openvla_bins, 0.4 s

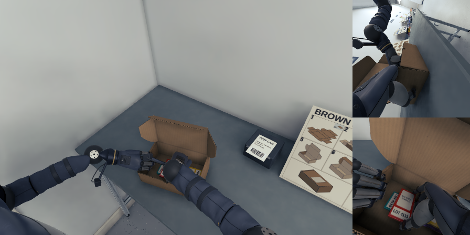R -11 214 906, -16 63 76, 37 -67 64, 57, tips 15 -3 125, 16 95 127, 6 44 63, -10 42 57, -22 41 51. L -119 198 928, 55 18 82, -82 -8 56, 6, tips 16 -39 120, 20 -58 122, 4 -61 122, -12 -63 121, -28 -66 109. Base. Camera 1655, -9 -71 -69

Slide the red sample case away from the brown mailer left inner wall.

128 128 128 128 128 128 111 128 128 128 128 128 128 128 128 128 128 128 128 128 128 128 128 131 131 128 128 129 46 127 140 132 128 121 130 128 124 130 128 128 128 128 128 128 128 128 128
